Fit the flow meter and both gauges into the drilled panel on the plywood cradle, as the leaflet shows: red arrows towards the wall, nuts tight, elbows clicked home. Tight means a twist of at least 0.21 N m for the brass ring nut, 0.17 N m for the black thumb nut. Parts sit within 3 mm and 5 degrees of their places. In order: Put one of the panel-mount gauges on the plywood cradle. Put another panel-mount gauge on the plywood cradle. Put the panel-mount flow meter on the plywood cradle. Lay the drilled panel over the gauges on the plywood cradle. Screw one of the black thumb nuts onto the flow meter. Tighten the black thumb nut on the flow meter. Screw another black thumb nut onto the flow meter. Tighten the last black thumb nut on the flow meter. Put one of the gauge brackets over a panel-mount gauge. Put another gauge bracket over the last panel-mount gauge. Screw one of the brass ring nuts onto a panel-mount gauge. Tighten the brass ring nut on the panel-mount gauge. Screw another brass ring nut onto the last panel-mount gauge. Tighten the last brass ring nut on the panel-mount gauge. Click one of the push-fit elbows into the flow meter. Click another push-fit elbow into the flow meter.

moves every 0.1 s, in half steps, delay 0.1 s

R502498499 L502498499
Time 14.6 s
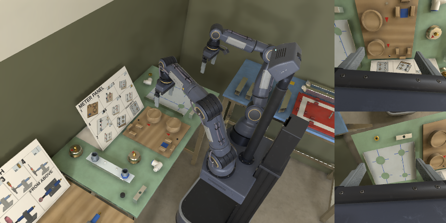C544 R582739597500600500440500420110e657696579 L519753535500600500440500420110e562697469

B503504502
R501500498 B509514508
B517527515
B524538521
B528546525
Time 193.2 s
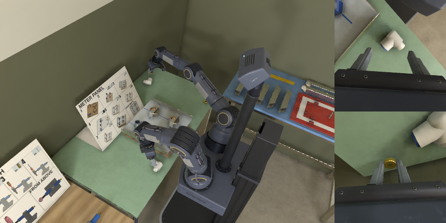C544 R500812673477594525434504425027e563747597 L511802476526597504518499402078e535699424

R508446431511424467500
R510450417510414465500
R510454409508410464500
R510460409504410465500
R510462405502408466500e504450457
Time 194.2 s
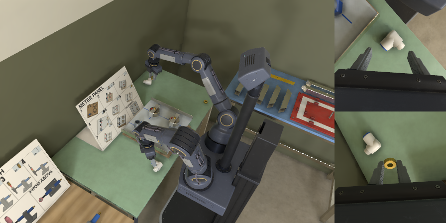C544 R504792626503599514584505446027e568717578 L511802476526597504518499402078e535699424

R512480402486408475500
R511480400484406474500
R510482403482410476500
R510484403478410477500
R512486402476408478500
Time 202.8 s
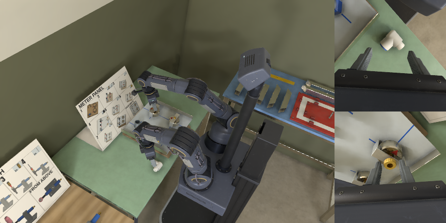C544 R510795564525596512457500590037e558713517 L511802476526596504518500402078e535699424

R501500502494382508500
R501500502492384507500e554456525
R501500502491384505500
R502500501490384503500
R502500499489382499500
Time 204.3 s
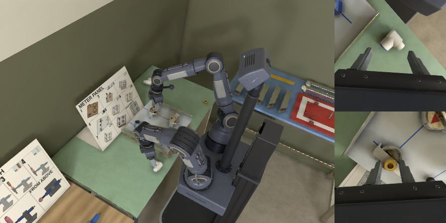C544 R510795564499600500543500410037e579700554 L511802476526597504518500402078e535699424

R502498501499382498500
R502498499500382500500
R502500499500384500500
R502500499500382500500
R502498499500382500500e503508522
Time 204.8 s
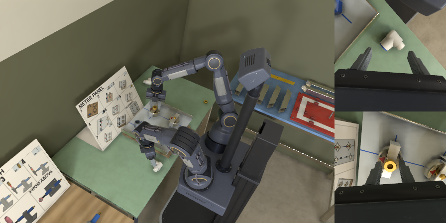C544 R510796564501600500600499506037e580703563 L511802476526597504518500402078e535699424

R502498499498382501500
R502498499498382501500
R502500501500382500500
R502500499501388502463
R502498499500426500500
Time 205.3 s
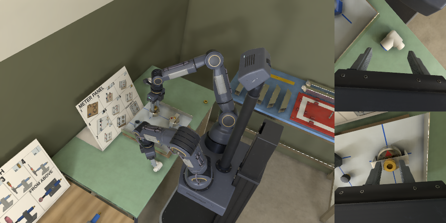C544 R510796564500600500542500591037e581705570 L511802476526597504518500402078e535699424

R502498499500470500500
hold
hold
hold
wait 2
R502500501500548500500
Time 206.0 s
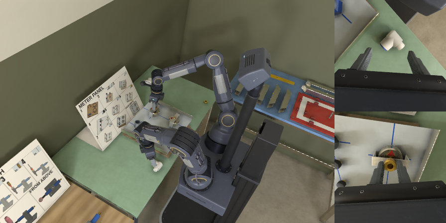C544 R510795563500600500530500595027e581705571 L511802476526597504518499402078e535699424

R502500501500598500500e496488474
R502500501500618500500
R502500501500620500500
R502500501500620500500
R502500501500618500500
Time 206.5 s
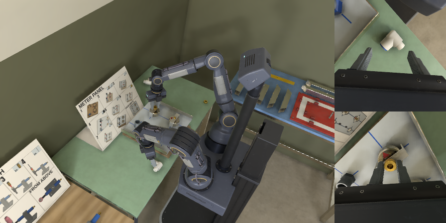C544 R510795564500600500596500527027e580703564 L511802476526597504518499402078e535699424

R502500501502620499500
R502500501502618499500
R502498501502620499500
R502498499500620500500e491494465
R502498501500618500500
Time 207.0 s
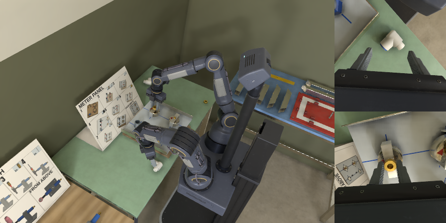C544 R510796564500600500568500426027e579701557 L511802476526597504518499402078e535699424

R502498501500618500500
R502498501502616499500
R502498501502618499500
R501498502500620500500
R501498502500618500500
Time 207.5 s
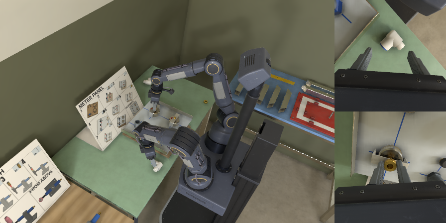C544 R510796563500600499466500406027e577700549 L511802476526597504518499402078e535699424

R501498502502620499500e486500456
R501498502502620499500
R502498501502618501500
R502498501502620501500
R502498501500618500500
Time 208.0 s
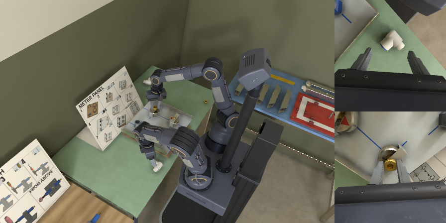C544 R510796563500600500401500487027e574700538 L511802476526597504518499402078e535699424

R502498501500620500500e481512451
R502498501500620500500
R502498501502618499500
R502498501502618499500
R502498501500618500500
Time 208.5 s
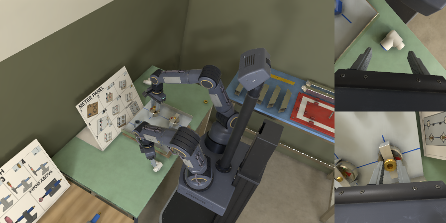C544 R510796563500600500444500583027e569703525 L511802476526597504518499402078e535699424

R502498501500616500500
R502498501502618499500
R502498501502618499500e472532450
R502498501500612500500e469538447
R502496501500570500500
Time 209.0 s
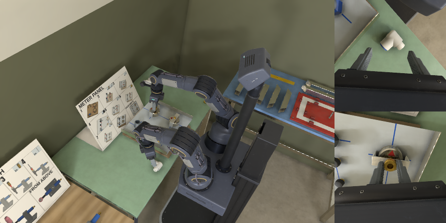C544 R510796564500600500546500589027e563711513 L511802476526597504518499402078e535699424

R502496501502524499500
hold
R502496501500500500500
R502496501500500500515
R502496501500500500510
hold
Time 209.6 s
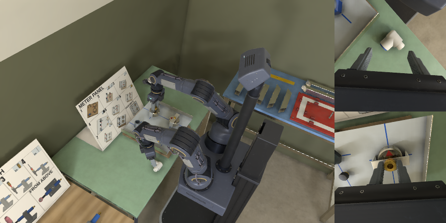C544 R510796564500600500555500583028e562712511 L511802476526596504518500402078e535699424

hold
hold
hold
R504500499500492500500
R504500499500452500500
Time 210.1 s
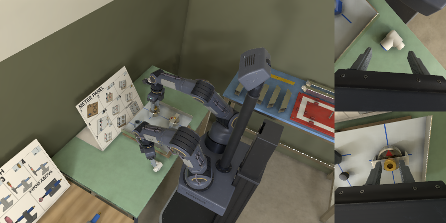C544 R510795564500600500555500584037e562712511 L511802476526596504518500402078e535699424

R502500501500408500500
R502498501500384500500e519474540
R502498501500382500500
R502498499500382500500
R502498499500382500500
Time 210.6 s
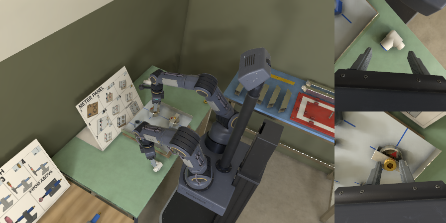C544 R510796564500600500470500595037e568705521 L511802476526596504518500402078e535699424

R502498501498382501500
R502498501498382501500
R502498501500382500500
R502500499500382500500e514490540
R502500499500382500500
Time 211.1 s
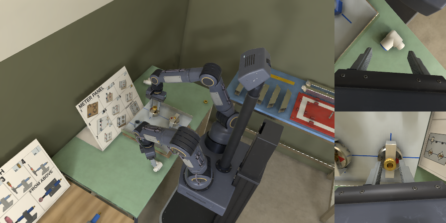C544 R510795564500600500404500528037e572701532 L511802476526597504518500402078e535699424

R502498499498382501500
R502498501498382501500
R502498501500382500500
R502500499500382500500
R502498499500382500500
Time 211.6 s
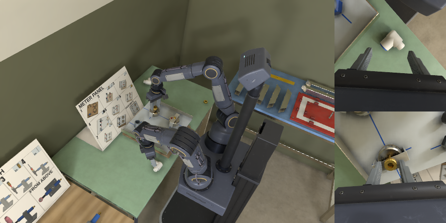C544 R510796564500600500440500420037e576700546 L511802476526597504518500402078e535699424

R502498499500384500500e507502529
R502498499500382500500
R504500499500380500500
R502500501500380500500
R502498501500382500500
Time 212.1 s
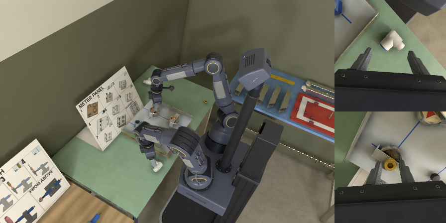C544 R510796564500600500543500410037e579700555 L511802476526597504518500402078e535699424

R502498499500382500500
R504498499500382500500
R502500499500380500500e503506524
R502500499500380500500
R502500499500382500500
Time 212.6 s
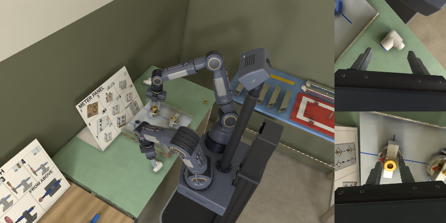C544 R510796564500600500599500486037e580702561 L511802476526597504518500402078e535699424

R502498501500384500500
R502498501500384500500
R502498499498382501500
R502500499498390501463
R502498499500432500500
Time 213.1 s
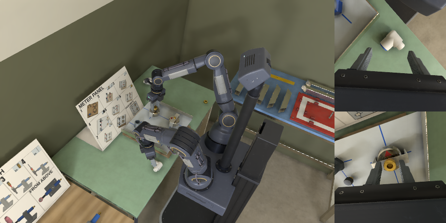C544 R510795564500600500550500587037e581705570 L511802476526597504518500402078e535699424

R502498499500472500500
R502498499500496500500
hold
hold
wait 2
R502500501500548500500e497494482
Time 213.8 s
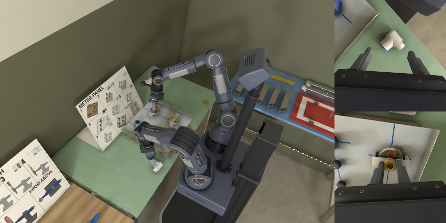C544 R510795564500600500530500595026e581705570 L511802476526597504518499402078e535699424

R502500501500598500500
R502500501502618499500
R502498501500620500500
R502498501500620500500
R502498501502618499500
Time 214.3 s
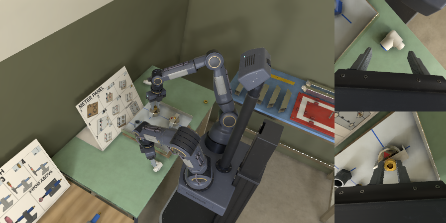C544 R510796564500600499593500536026e580703564 L511802476526597504518499402078e535699424

R502498501502618499500
R502498499500620500500
R502498499500620500500e491492465
R502498499500622500500
R502498499500618500500
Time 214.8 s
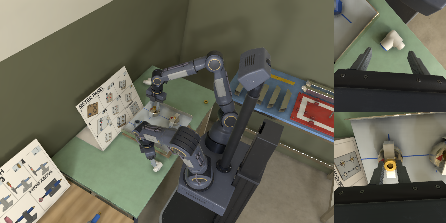C544 R510796564500600500575500434026e579700556 L511802476526597504518499402078e535699424

R502498501500616500500
R502498501500618500500
R502498501500620500500
R502498501500620500500
R501498502500618500500e485500459
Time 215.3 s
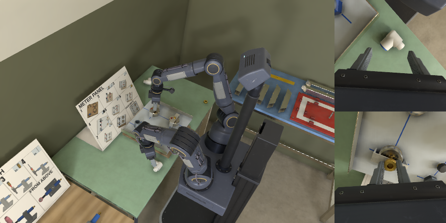C544 R510796563500600500487500401026e578700549 L511802476526597504518499402078e535699424

R501498502500618500500
R501498502500618500500
R502498501500620500500
R502498501500618500500
R502498501500620500500
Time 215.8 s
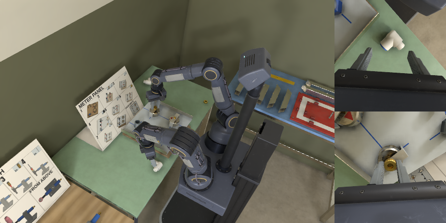C544 R510796563500600500403500476026e574700537 L511802476526597504518499402078e535699424

R502498501502620499500e480512448
R502498501502620499500
R502496501502620499500
R502496501500620500500
R502496501500618500500
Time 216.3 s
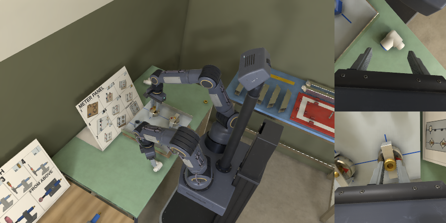C544 R510796563500600500427500568026e570703526 L511802476526597504518499402078e535699424

R502496501500618500500e474528449
R502496501502620499500
R502496501502618499500
R502496501500610500500
R502496501500570500500
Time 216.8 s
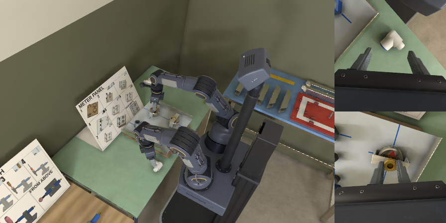C544 R510796564500600500537500593026e563711512 L511802476526597504518499402078e535699424

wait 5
R502494501
hold
hold
R502494501502502499515
R502494501502502499511
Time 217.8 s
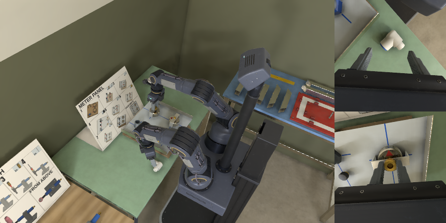C544 R510796564500600500555500583026e562712511 L511802476526596504518500402078e535699424

R502494501500500500500
hold
hold
hold
R504500499500474500500
R504500499500428500500
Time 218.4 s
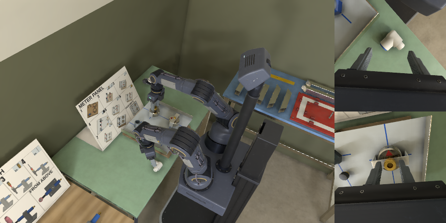C544 R510795564500600500553500585037e563711512 L511802476526596504518500402078e535699424

R502498501500394500500
R502498501500382500500
R502498501500382500500
R502500499500382500500e519478542
R502498501498380501500
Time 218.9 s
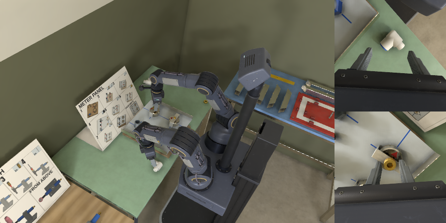C544 R510795564500600500460500592037e568704523 L511802476526596504518500402078e535699424

R502498499498382501500
R502498501500382500500
R504500499500380500500
R502500499500382500500
R502498501498380501500e513494542
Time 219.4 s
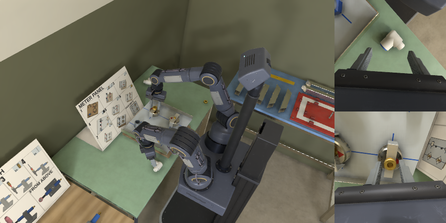C544 R510795564500600500402500518037e573701533 L511802476526596504518500402078e535699424

R502498501498380501500
R502498499500382500500
R502498499500382500500
R502500499500384500500
R502500501500380500500
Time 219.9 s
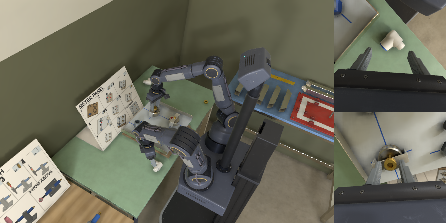C544 R510795564500600500448500415037e577700547 L511802476526597504518500402078e535699424

R502500499500380500500
R502498499498380501500
R502498499498382501500e506504527
R502498501500384500500
R504498499500382500500
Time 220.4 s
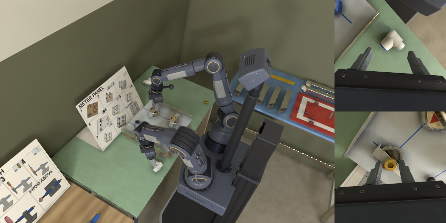C544 R510795564500600500552500415037e579701555 L511802476526597504518499402078e535699424

R502500501500380500500
R502500499500382500500
R502500499500380500500
R502498499500384500500
R502498499498380501500
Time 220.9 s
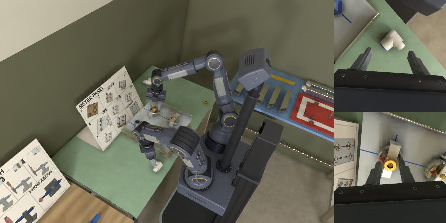C544 R510796564501600500600499506037e580703563 L511802476526597504518500402078e535699424

R502498499498380501500e505508522
R502500501501382502500
R502500499501380502500
R502498499500406500463
R502500499500454500500
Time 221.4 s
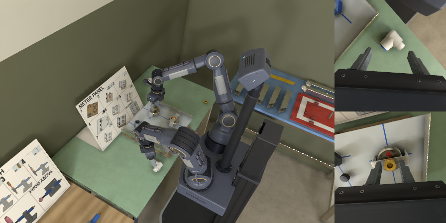C544 R510796564500600500541500591037e581705569 L511802476526597504518500402078e535699424

hold
hold
hold
hold
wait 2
R502500501500548500500
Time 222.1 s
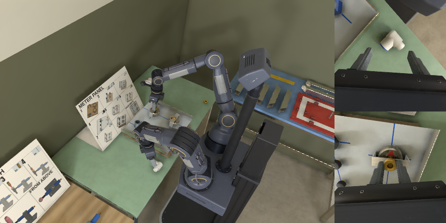C544 R510796564500600500530500595027e581705570 L511802476526597504518499402078e535699424

R502500501500594500500
R502500501500612500500
R502498501500614500500
R502498501500616500500
R502498501500614500500e493490471
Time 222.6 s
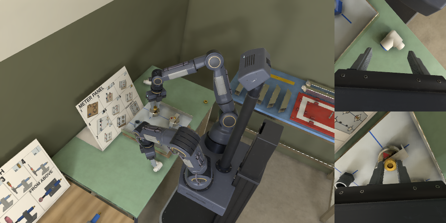C544 R510796564500600500596500529027e580703564 L511802476526597504518499402078e535699424

R502498501500614500500
R502498501502614499500
R502498501502614499500
R502498501500616500500
R502498501500616500500
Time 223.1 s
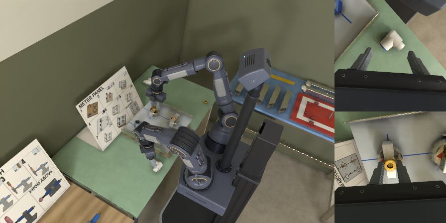C544 R510796564500600500579500439027e579701558 L511802476526597504518499402078e535699424

R502498501500614500500e491496465
R502498501500614500500
R502498501500614500500
R502498501500614500500
R502498501500616500500
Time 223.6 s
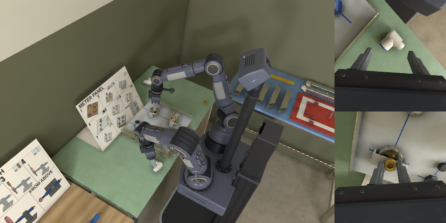C544 R510796563500600500474500403027e577700548 L511802476526597504518499402078e535699424

R502498501500614500500
R502498501500616500500e485502457
R502498501500616500500
R502498501500614500500
R502498501502614499500
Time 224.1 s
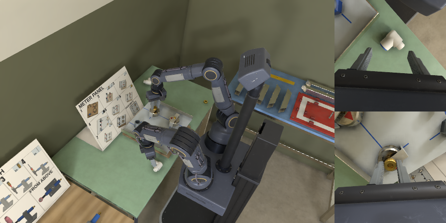C544 R510796563500600500406499465027e575700540 L511802476526597504518499402078e535699424

R502498501502614499500
R502498501500614500500
R502498501500610500500
R502496501500596500500
R502496501500574500500
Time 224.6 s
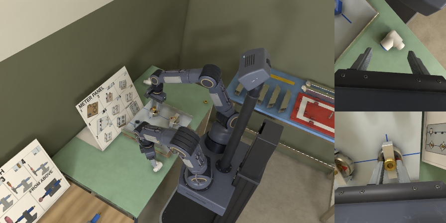C544 R510796563500600500426500568027e570703527 L511802476526596504518499402078e535699424

R502496501500564500500e484514467
R502496501500562500500
R502498501500562500500
R502498501500556500500
R502498501502536499500
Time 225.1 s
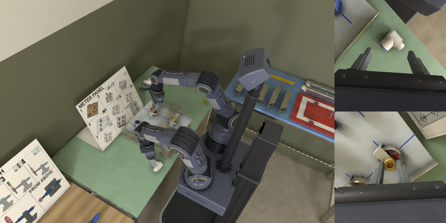C544 R510796564500600500474500597026e567706520 L511802476526597504518499402078e535699424

hold
hold
hold
R502498501500516500500
R502498501500532500500
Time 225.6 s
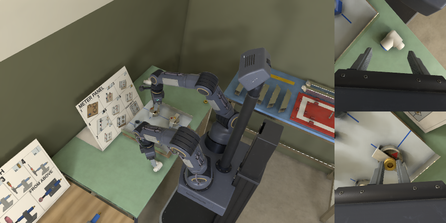C544 R510796564500600500483500599026e566707519 L511802476526597504518500402078e535699424

R502498501500538500500
R502498501500536500500
R502498501501524502500
hold
hold
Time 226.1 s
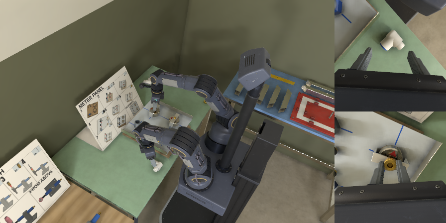C544 R510796564500600500507500600026e565708516 L511802476526597504518500402078e535699424

hold
hold
R502498501500514500500
R502498501500528500500
R502498501500532500500
R502498501500530500500
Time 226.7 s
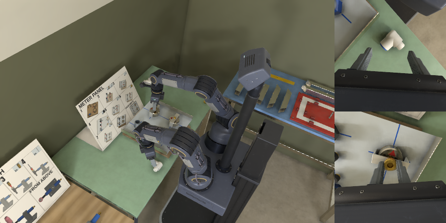C544 R510796564500600500521500598026e565709515 L511802476526596504518500402078e535699424

R502498501500520500500
hold
hold
R502498501500502500516
hold
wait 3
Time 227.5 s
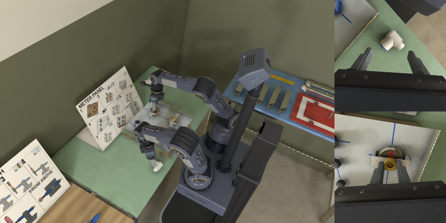C544 R510796564500600500529500596030e564710514 L511802476526597504518500402078e535699424

hold
R502496499
R502478499
R505458503500498500500
R522452512500480500500
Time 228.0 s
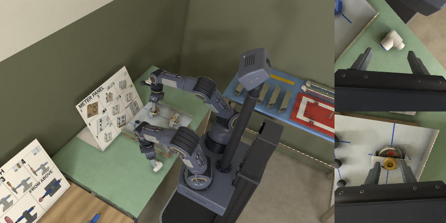C544 R510793564500600500530500596042e566708514 L511802476526596504518500402078e535699424

R545460524500458500500
R572472538500436500500
R587482546500424500508
R597490550500416500500
R600498553500414500500
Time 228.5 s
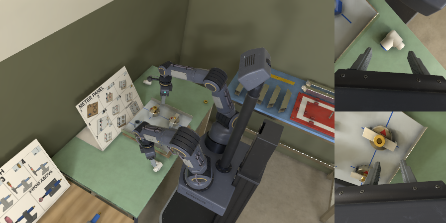C544 R526785572500600500480500598042e583697526 L511802476526596504518500402078e535699424

R598506554500414500500
R597510552500414500500
R599514551502414499500
R597518552502416499500
R595520550500416500500
